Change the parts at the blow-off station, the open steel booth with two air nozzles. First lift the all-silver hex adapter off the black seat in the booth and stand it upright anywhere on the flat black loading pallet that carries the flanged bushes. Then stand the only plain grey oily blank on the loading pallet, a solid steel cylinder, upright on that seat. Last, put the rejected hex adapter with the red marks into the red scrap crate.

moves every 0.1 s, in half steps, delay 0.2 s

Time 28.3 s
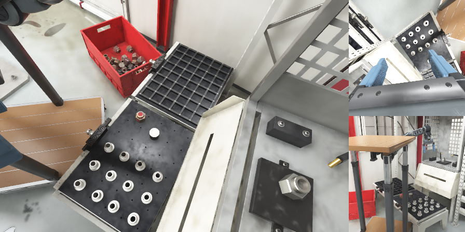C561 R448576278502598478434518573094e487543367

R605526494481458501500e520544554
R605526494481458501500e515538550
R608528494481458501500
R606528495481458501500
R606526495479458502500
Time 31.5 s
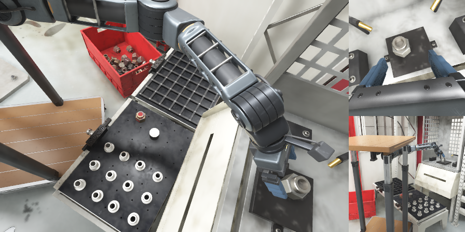C561 R578611273561571464449500414094e496581370

hold
R506502498500498500500
R518510498
R535522495500496500500
R547530494500494500488
R539528493
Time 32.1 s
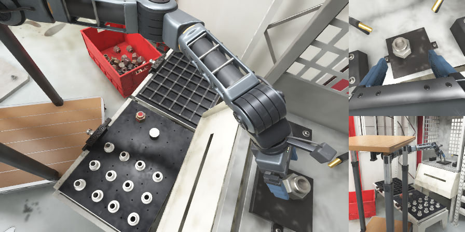C561 R581613273561571465450500413094e495582366

R528522495499498498500
R519518496499498498500
R514518495
R511516495
R509516496
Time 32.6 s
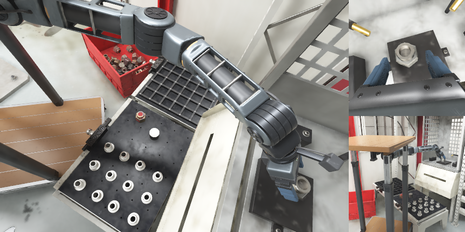C561 R590621271562571467453500412082e494585357

R509516496
R508516494
R508514497
R505512497
R502506499
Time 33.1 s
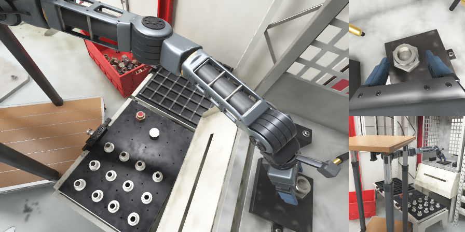C561 R593627269562571467453500412082e492587351

hold
hold
hold
R497496499500500500460
R497496499500500500460
R498494501500500500460
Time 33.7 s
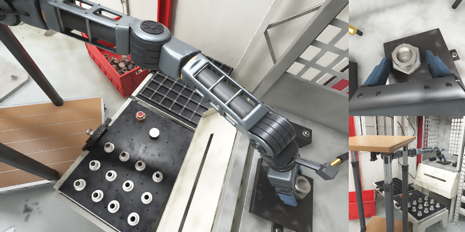C561 R594629269562571467453500412082e492588350

hold
R498496501500500500460
R497496499500500500460
R496496501500500500460
R496496501500500500490
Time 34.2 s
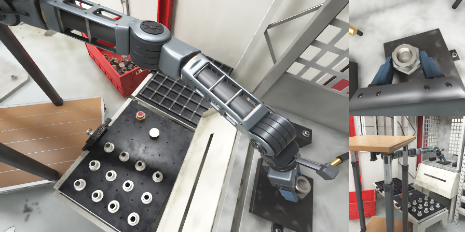C561 R594628269562571467453500412055e491588350

R497490499500500500490
R497480499500500500490
R492462503
R487440506
R482436510
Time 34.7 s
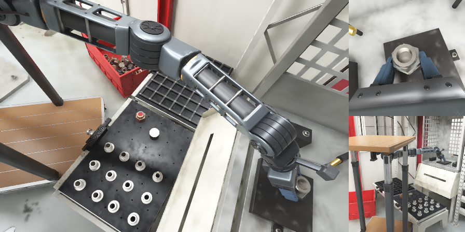C561 R594627269562572467453500412055e492587350

R484450509
R490470507
R495482503
R496488501
hold
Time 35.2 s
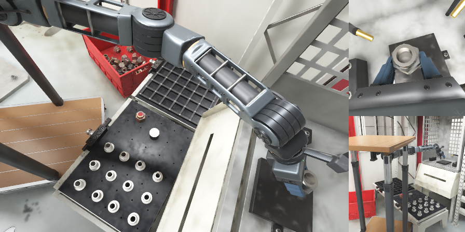C561 R591618271562572467453500412055e493582356

hold
R486492507498498497500
R472492516
R451494531499494498500
R429496539500492500500
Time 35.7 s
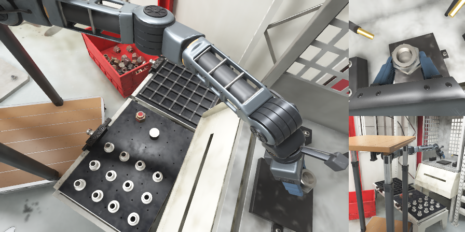C561 R587617273563571467454500411055e494583361

R413498547500490500500
R407502552500490500500
R404506554502488499500
R404510554502488499500e495524571
R406516554500488500500e494526562
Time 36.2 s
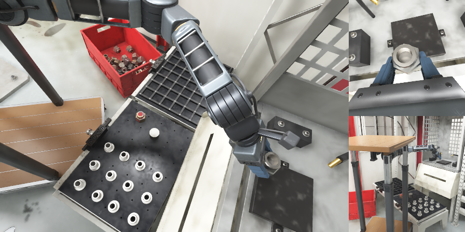C561 R565619284566570473462500407055e496584384

R409526555500488500500
R412534555500486500500
R415546553500486500500
R421556551500486500500
R430564550500486500500
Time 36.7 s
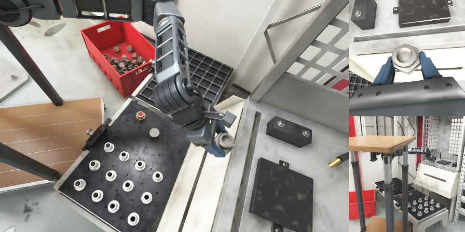C561 R540630301568571482474500403055e494592400

R436574548500486500500
R444580543502486499500
R452588540502486499500
R461594539500486500500
R469596536500488500500e477558513
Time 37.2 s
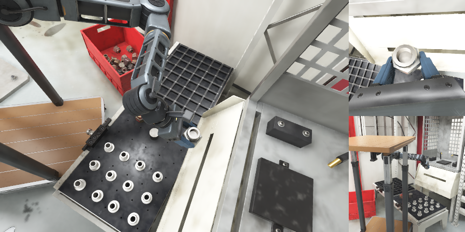C561 R526650312570571490486500401055e490606407

R473596531499488498500e480548509
R479596529501488497500e491524501
R482598527502490499500e494520495
R484596526500490500500e498514487
R482600527500488500500e500512483
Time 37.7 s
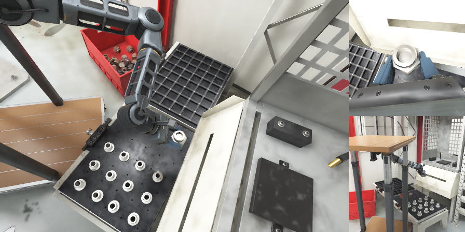C561 R520678320571570497496500400055e486618409

R484596526499488498500e510498472
R484596526499490498500e516490455
R487596523502490499500e516492445
R489594522502490499500e511504442
R492594517500492500500e504516442
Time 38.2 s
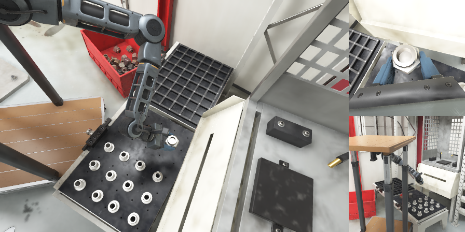C561 R516708327571571505507500400055e488618399

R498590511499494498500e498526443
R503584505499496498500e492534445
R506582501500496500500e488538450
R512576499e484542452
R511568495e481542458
